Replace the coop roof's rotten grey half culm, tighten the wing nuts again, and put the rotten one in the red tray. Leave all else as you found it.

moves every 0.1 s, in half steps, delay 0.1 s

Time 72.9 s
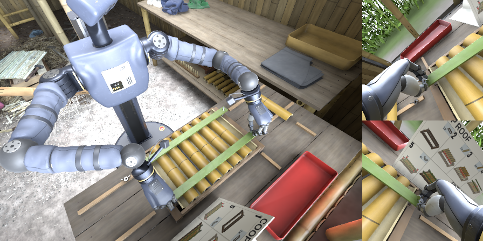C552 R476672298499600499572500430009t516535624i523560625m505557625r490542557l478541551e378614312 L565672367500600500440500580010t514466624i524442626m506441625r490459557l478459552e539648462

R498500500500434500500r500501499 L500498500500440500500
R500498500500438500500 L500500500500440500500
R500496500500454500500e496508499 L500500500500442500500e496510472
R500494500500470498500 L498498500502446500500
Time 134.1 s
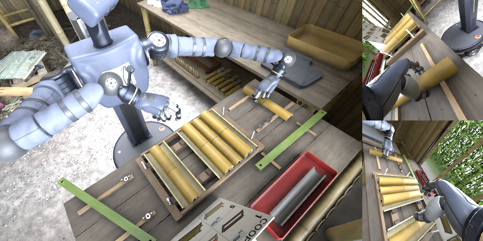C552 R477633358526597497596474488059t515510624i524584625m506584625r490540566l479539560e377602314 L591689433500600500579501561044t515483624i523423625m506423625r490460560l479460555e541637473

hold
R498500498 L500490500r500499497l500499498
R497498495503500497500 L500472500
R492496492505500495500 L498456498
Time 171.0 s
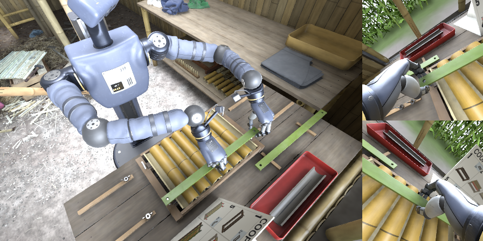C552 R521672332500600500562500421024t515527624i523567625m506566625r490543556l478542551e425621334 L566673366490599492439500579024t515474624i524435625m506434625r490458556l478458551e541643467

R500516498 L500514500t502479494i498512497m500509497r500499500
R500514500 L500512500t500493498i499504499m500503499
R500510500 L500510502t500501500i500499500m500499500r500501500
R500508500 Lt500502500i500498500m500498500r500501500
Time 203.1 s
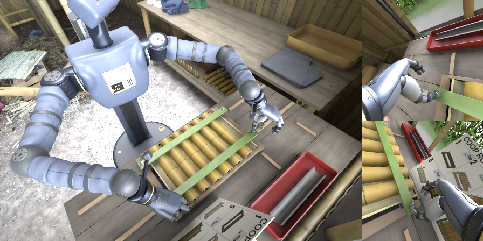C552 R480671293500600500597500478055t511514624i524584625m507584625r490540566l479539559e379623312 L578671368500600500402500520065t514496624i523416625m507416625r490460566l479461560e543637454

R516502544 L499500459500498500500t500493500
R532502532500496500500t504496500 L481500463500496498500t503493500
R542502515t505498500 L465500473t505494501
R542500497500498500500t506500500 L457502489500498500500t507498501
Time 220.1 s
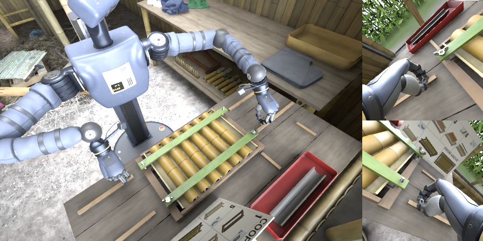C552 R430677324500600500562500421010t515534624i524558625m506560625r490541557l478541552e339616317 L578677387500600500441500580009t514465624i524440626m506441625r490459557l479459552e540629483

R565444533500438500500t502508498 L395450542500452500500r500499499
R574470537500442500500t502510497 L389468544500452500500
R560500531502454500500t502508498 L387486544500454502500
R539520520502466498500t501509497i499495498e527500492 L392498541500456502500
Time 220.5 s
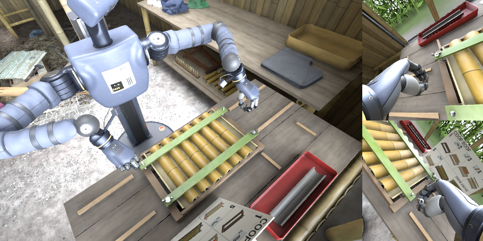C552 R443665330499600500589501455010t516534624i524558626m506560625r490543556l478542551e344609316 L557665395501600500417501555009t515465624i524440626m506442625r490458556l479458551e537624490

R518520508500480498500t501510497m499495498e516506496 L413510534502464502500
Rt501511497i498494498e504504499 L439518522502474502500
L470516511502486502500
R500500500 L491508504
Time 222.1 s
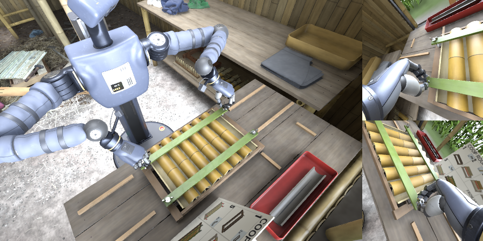C552 R448670333500600500596500471009t515534624i524558625m506560625r490543556l478542551e349611314 L538670403500600500404500529008t516465624i525439626m506443624r490457556l479458551e538627487

hold
hold
R500504500
R502504498
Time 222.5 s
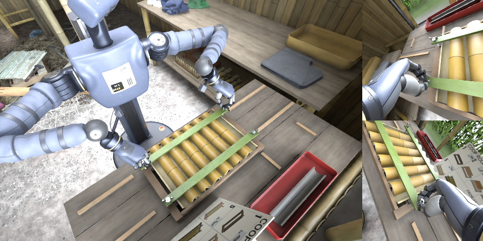C552 R448670333500600500596500471009t515534624i524558625m506560625r490543556l478542551e349611314 L538670403500600500404500529008t516464624i525439626m506443624r490457556l479458551e538627487

R502504500
R502504502
R501504504
hold
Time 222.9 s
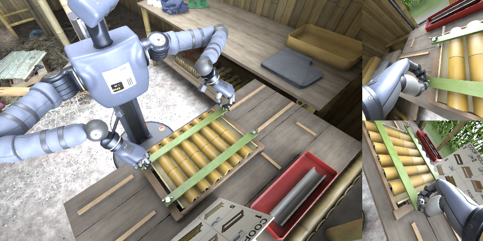C552 R448670333500600500596500471009t515534624i524557625m506559625r490543556l478542551e349611314 L538670403500600500404500529008t516464624i525439626m506443624r490457556l479458551e538627487

R497504503
hold
R496504501
R496504499
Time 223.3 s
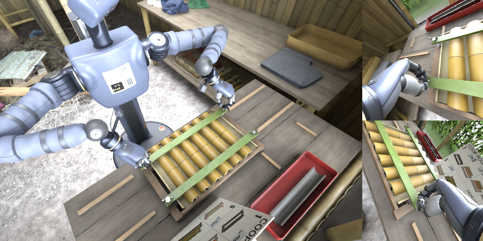C552 R448670333500600499596500471009t514534624i524557625m506560625r490543556l478542551e349611314 L538670403500600500404500529008t516464624i525439626m506443624r490457556l479458551e538627487

hold
R498504498
R500504498
R502504498
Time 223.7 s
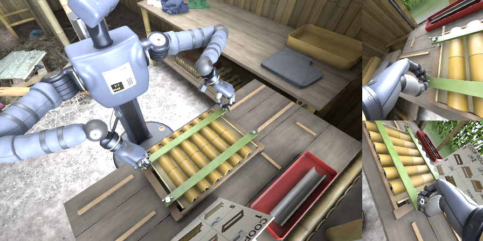C552 R448670333500600500596500471009t515534624i524558625m506560625r490543556l478542551e348611314 L538670403500600500404500529008t516464624i525439626m506443624r490457556l479458551e538627488

R500504500
hold
R498504502
hold
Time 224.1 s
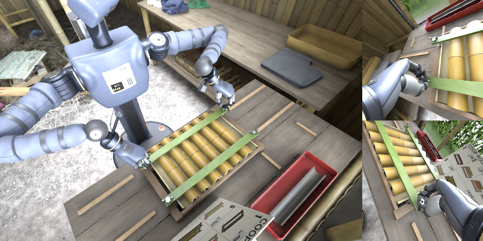C552 R448670333500600500596500471009t515534624i524557625m506560625r490543556l478542551e349611314 L538670403500600500404500529008t516464624i525439626m506443624r490457556l479458551e538627487

hold
R500504498
R501504496
R503504497
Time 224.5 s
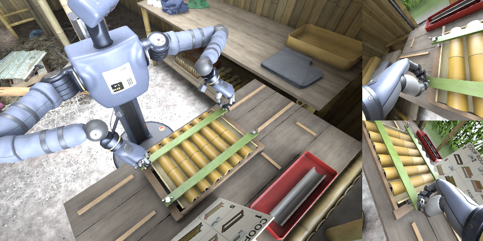C552 R448670333500600500596500471009t515534624i524557625m506559625r490543556l478542551e349611314 L538670403500600500404500529008t516464624i525439626m506443624r490457556l479458551e538627487

R504504501
R501504504
R499504506
R495504505
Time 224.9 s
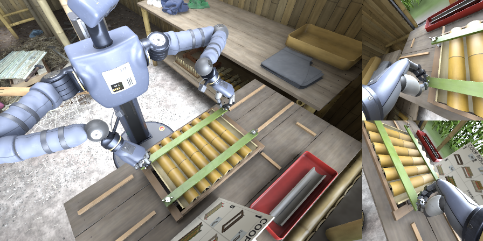C552 R449670333500600500596500471009t514534624i524557625m506559625r490543556l478542551e349611314 L538670403500600500404500529008t516464624i525439626m506443624r490457556l479458551e538627487

R493504504
R494502499t502509498i499496499
R495500497t502506498i499496499m501496498
R497500495t502507498i499495498 Lt501490497i498509497m500502499
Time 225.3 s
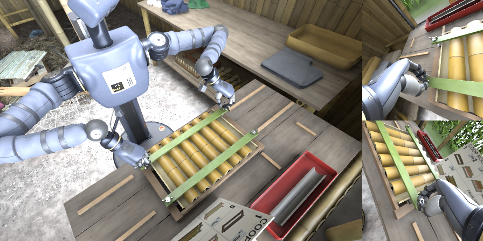C552 R448670333500600500596500471009t515535624i524558625m505560625r490543556l478542551e349611314 L538670403500600500404500529008t516464624i525439626m506443624r490457556l479458551e538627488

R499500494t501508498i499493498m500495498
R501500494t501509497
R503500495
R502500498i498493497
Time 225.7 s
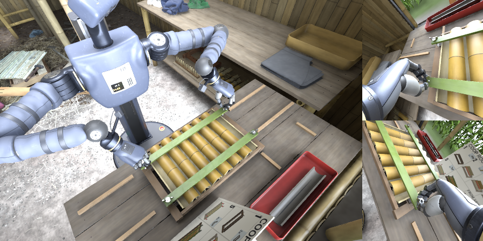C552 R448670333500600500596500471009t516535624i525558626m506559625r490543556l478542551e348611314 L538670403500600500404500529008t516464624i525439626m506443624r490457556l479458551e538627488

R500500500t500510497
hold
hold
R500506500 L500508500
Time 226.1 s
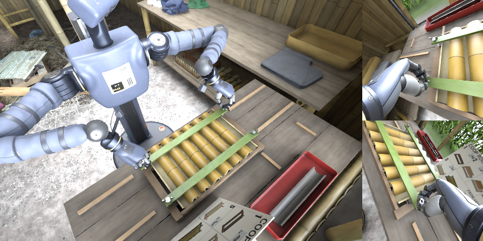C552 R448671333500600500596500471009t515535624i524558625m506559625r490543556l478542551e349611314 L538670403500600500404500529008t515464624i525439626m506443624r490457556l479458551e538627487

R498514500 L500514500
L498512500
Rt501506498i499496499m500497499
R500500498t501507498i498495499
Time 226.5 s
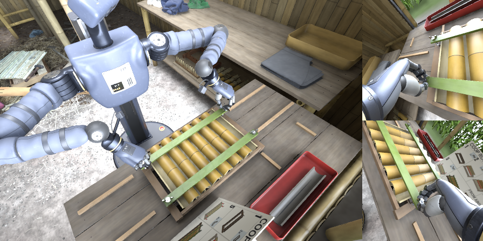C552 R448672333500600500596500471009t515535624i524558625m506559625r490543556l478542551e349612314 L538672403500600500404500529008t515464624i525439626m506443624r490457556l479458551e538627488

hold
Rt500505499i499496499m500498499 Lt501493498i498507498m500502499
Rt500502500i500499500m500499500 Lt500498500i499502500m500501500
Rt500499500i501501500m500501500 Lt500501500i500499500m500499500
Rt500498500i500502500m500502500 Lt500502500i500498500m500498500
Rt500497500i500503500m500504500 Lt500503500i500497500m500497500
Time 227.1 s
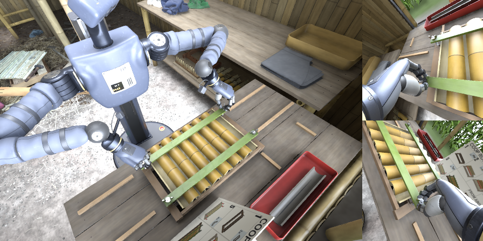C552 R448672333500600500596500471012t516533624i525559626m506560625r490543556l478542551e349612314 L537672403500600500404500529011t515465624i525437626m506441625r490457556l479458551e538627488

Rt500496500i500504500m500505500 L500500498t500505500i500497500m500496500
Rt500489500i500514499m500512500r500499502l500499501 Lt500513500i500490499m500485500r500500503l500502504
Rt500481500i499520499m500518500r500498506l500498505 Lt500520500i499483499m500480499r500501504l500501503
Rt500482500i499519499m500517500r500499505l500499504 Lt500518501i499484500m500480500r500502507l500502505
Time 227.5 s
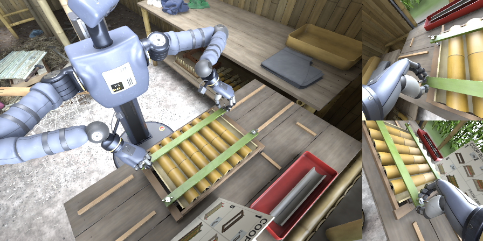C552 R448672333500600500596500471037t515521625i524574625m506573625r490542559l478540553e349612314 L537672403500600500404500529037t515478624i525426626m506426625r490458559l478460553e538627487

Ri500510500 Lt500512500i499490500m500489500r500501504l500501503
Rr500500502l500500502 Lt500505500m500496501r500499503
Rr500500502 Lr500500502l500500502
Rr500500502 Lr500501503
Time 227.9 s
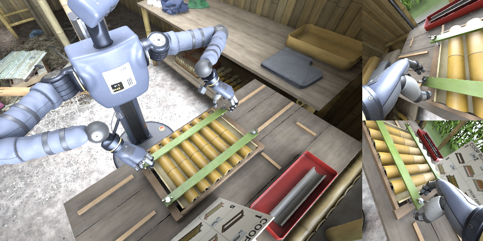C552 R448672333500600500596500471059t515510624i524584625m506584625r490541562l478540556e349612314 L537672403500600500404500529059t515490624i524416626m506416625r490459563l478461556e538627487

Rr500500502l501500502 Ll501500502
Ll501500502
hold
Rr500499501l500499501
hold
Rr500499501
L504498501
L520494500
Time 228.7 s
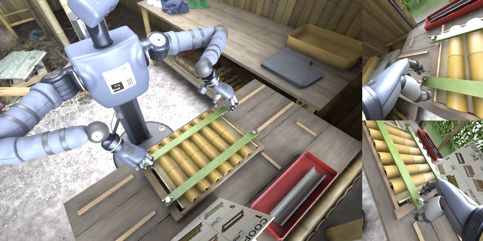C552 R448672333500600500596500471059t515509624i524584625m506584625r490540566l478539559e349612314 L537672403500600500404500529059t515490624i524416626m506416625r490460566l479461559e538627487

L539492499
L536494506
L526498515500498500500
L529500512
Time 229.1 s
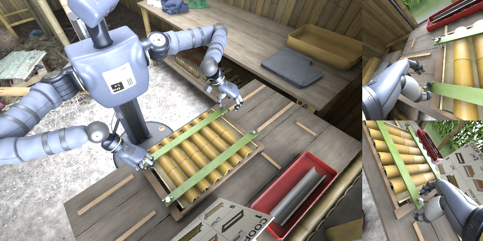C552 R448672333500600500596500471059t515509624i524584625m506584625r490540566l478539559e349612314 L544671403500600500404500529059t515490624i524416626m506416625r490460566l479461559e537626490

R502498500 L539500501500498500500
R518494496 L537500483500498500500
R534492494 L530500469500496500500
R532494505 L512502460t500496500
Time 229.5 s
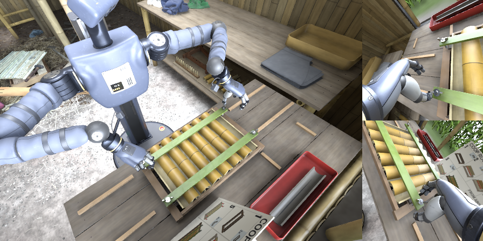C552 R449672333500600500596500471059t515509624i524584625m506584625r490540566l478539559e350612314 L550671403500600501404500528062t515493624i524416626m506416625r490460566l479461559e537625491

R520498516502498500500e524488497 L493502459
R525500519502496500500e534490496 L474500467500496498500t503495501
R535500511500494500500 L460498478t505497501
R540500495500494500500 L456502498500496500500
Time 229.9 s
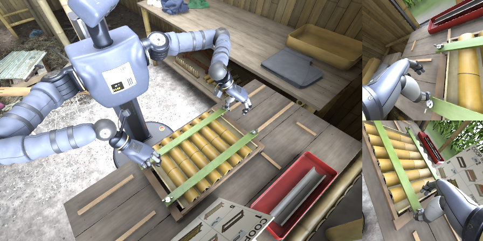C552 R456671335500600500596500472059t515509624i524584625m506584625r490540566l478539559e357610313 L550671396500600501403500526057t511488624i524416626m506416625r490460566l479461559e540630482

R536500479500494500500t501503500 L459502517t505503500
R521500467500496498500t501505500 L471502535500498500500t503505500
R505500460500496498500t499506500 L487500544500498500500
R483500463500494500500t498506500 L507500541500496500500t498506500
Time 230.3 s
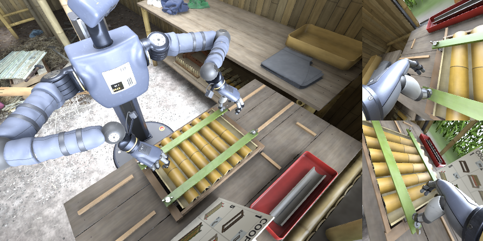C552 R463671332500600500597501476062t517506624i524584625m506584625r490540566l478539559e363611312 L543671398500600500403500524055t519486625i524416626m506416625r490460566l479461559e540630482

R469500470500494500500t496504500 L524500534t496505499
R458500487500494500500t495501500 L537500518500498500500t495503499
R454502506500494500500t495499500 L544500502500498500500t494500499
R463502525500494500500t496496500 L539500483500498500500
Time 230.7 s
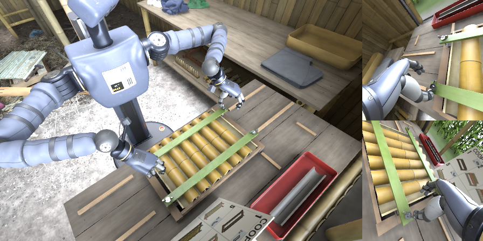C552 R456671326500600500598500480053t515515624i524584625m506584625r490540566l478539559e353612313 L548672405500600500402500521064t518495624i524416626m506416625r490460566l479461559e537625491

R478502540500494500500t498495500e484492504 L528500469500498500500t496495500
R500502545t501494500e508492498 L509500459500498500500t498494500
R518502543500496500500t503495500 L493500459500496500500t501494501e517518449
R533500529500494500500t504496500 L474500467t504494501
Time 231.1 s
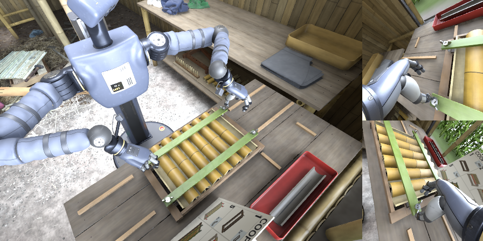C552 R453671333500600500599500484057t510511624i524584625m506584625r490540566l478539559e352611313 L552672400500600501402500520063t510494623i524416626m506416625r490460566l479461559e539629485

R542500513500494500500t506499500 L461500480500498498500t507496501
R541500493500494500500t506501500 L455502502500496500500t507500501
R534500478500496500500t505504500 L459502519500496500500t506503501
R519498465500496500500t503507500 L473502535t504505500
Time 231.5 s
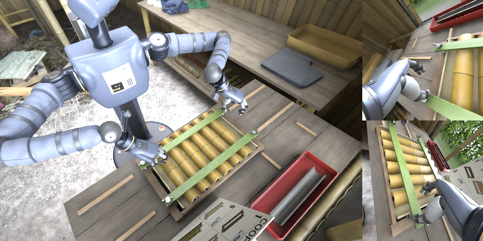C552 R460672336500600500599500488065t515503624i524584625m506584625r490540566l478539559e361611312 L546672396500600500402500518053t514484624i524416626m506416625r490460566l479461559e541631479

R501498459500494498500t500508500 L489500543500498500500t501506500
R481500461500494498500t497508500 L510500543500496500500t498506500
R467502471500494500500t494505500e462498504 L528500533t496505500
R457502489t493501500 L538500516500498500500t495503499
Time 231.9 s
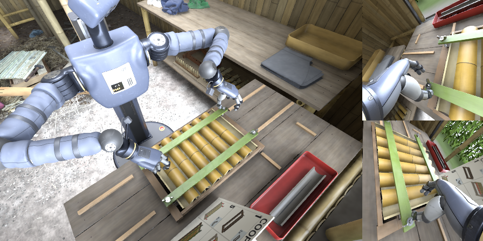C552 R462671329500600500600500492057t521512624i524584625m506584625r490540566l478539559e360612312 L543672404500600500401500515059t520490625i524416626m506416625r490460566l479461559e539628486

R455502510500494500500t494498501 L543500499500498500500t494500499
R465502528500494500500t496495501 L537500481500498500500t494497500
R480502539500494500500t498494501 L525500466500498500500t496494500
R501502543500494500500t501494500 L507500459500496500500t499493500
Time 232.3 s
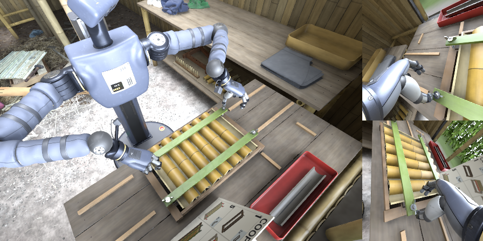C552 R454671330500600500600500496054t512515624i524584625m506584625r490540566l478539559e352612313 L551672404500600500401500514066t514497624i524416626m506416625r490460566l479461559e538626488

R519502541500494500500t503495500 L491500459t502492500
R533500529500496502500t504497500 L473500469t506493501
R541500511500496500500t506500500 L459500483500496500500t507496501
R541500491500494500500t506503500 L456502504t508500501
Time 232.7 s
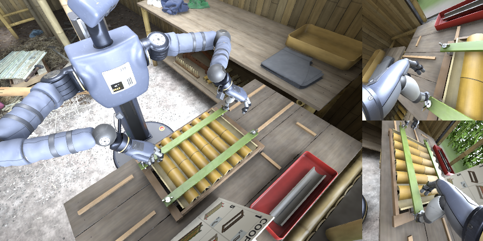C552 R456672338500600500600500500063t511506624i524584625m506584625r490540566l478539559e357612313 L550672397500600500401500512056t509487624i524416626m506416625r490460566l479461559e541631479

R533500474500494500500e528498498 L460502521500498500500t506504501
R516498464500496498500t502507500e508498500 L473502537500496500500t503506500
R501498457500496498500t497508500e488502501 L492502545t500507500
R479500462500494500500t496507500e472506502 L513500540500498500500t498506500
